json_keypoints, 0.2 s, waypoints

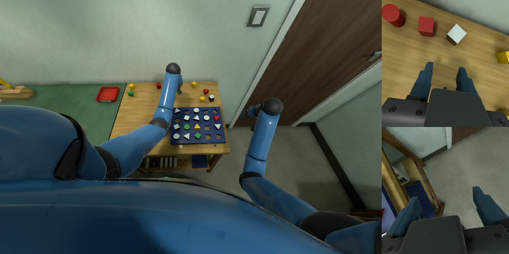R 586 -215 880, 43 0 -90, 0 -100 0, 94. L 727 294 856, 40 18 -90, 43 -91 1, 43. Base. Camera 95 17 1486, 48 13 -87, 25 -97 0
{"right": {"points": [534.2, -214.0, 987.8, 586.3, -157.5, 879.5, 586.1, -271.5, 879.9]}, "left": {"points": [679.3, 272.8, 963.9, 740.4, 265.7, 856.1, 713.4, 323.1, 855.7]}, "base": [0.0, 0.0, 0.000]}

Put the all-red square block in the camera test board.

{"right": {"points": [534.1, -214.0, 987.9, 586.3, -157.5, 879.5, 586.1, -271.5, 880.0]}, "left": {"points": [710.1, 311.4, 965.4, 769.5, 305.4, 856.6, 741.1, 362.1, 856.4]}, "base": [-0.1, -0.1, 0.000]}
